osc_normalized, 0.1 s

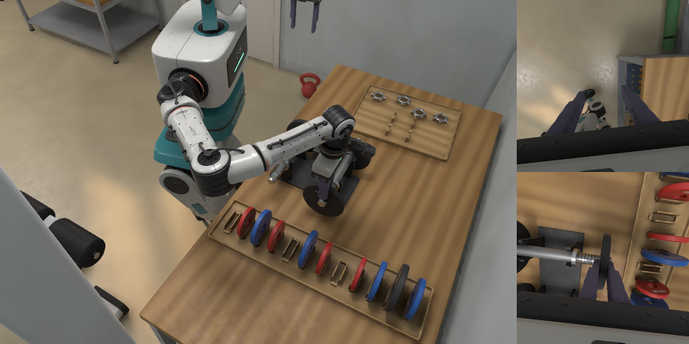R 470 -299 121, 0 0 -100, -28 -96 0, 15. L 270 480 158, 0 0 -100, 98 -17 0, 75. Base. Camera 470 -989 988, -17 63 -76, 97 25 -1

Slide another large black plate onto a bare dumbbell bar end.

[0.007, 0.012, 0.004, 0.000, 0.000, 0.000, 1.00, 0.000, 0.000, 0.000, 0.000, 0.000, 0.000, -0.17, 0.000, 0.000, 0.000]
